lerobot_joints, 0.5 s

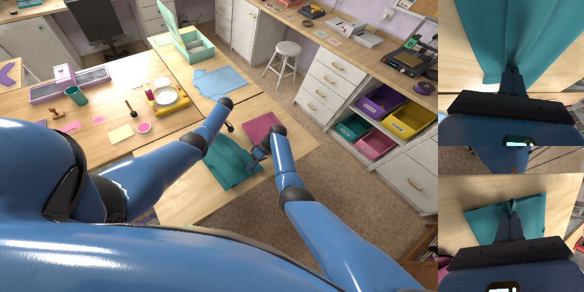R joints -15 32 51 27 -106 -39, 491 -8 33, -48 32 -82, -68 45 58, 6. L joints -4 43 36 -20 -89 68, 628 254 34, -14 35 -93, -86 42 29, 4. Torso joints 673. Base. Head 18 58. Camera 96 21 824, 50 16 -85, 31 -95 0
{"right_j1.pos": -14.7, "right_j2.pos": 32.1, "right_j3.pos": 51.1, "right_j4.pos": 26.8, "right_j5.pos": -106.5, "right_j6.pos": -39.5, "right_grip.pos": 6, "left_j1.pos": -4.0, "left_j2.pos": 43.1, "left_j3.pos": 36.0, "left_j4.pos": -20.0, "left_j5.pos": -89.2, "left_j6.pos": 68.0, "left_grip.pos": 4, "t1.pos": 673.1, "forward.pos": 0.0, "left.pos": 0.0, "turn_left.pos": 0.0, "pan.pos": 18.1, "tilt.pos": 58.0}

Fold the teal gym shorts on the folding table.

{"right_j1.pos": -16.4, "right_j2.pos": 26.9, "right_j3.pos": 63.6, "right_j4.pos": 26.9, "right_j5.pos": -108.8, "right_j6.pos": -34.8, "right_grip.pos": 8, "left_j1.pos": -3.2, "left_j2.pos": 39.9, "left_j3.pos": 43.5, "left_j4.pos": -19.3, "left_j5.pos": -92.4, "left_j6.pos": 65.4, "left_grip.pos": 1, "t1.pos": 673.1, "forward.pos": 0.2, "left.pos": -0.1, "turn_left.pos": 0.0, "pan.pos": 18.1, "tilt.pos": 58.0}
